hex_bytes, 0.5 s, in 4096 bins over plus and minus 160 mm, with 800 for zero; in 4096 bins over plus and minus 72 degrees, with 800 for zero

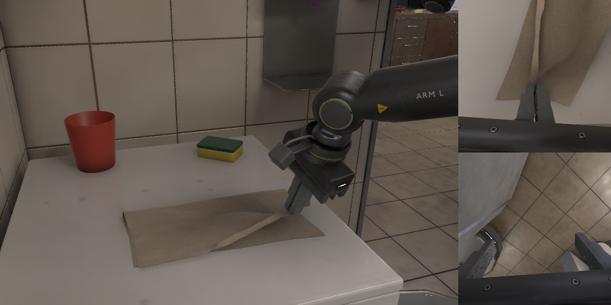R 502 262 1641, 0 100 0, 46 0 89, 110. L 107 341 582, -20 93 32, -50 -38 78, 2. Camera 386, 0 39 92, 100 0 0

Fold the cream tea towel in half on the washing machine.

8037FB7FF8008008000008256E789E72073E98AFFF
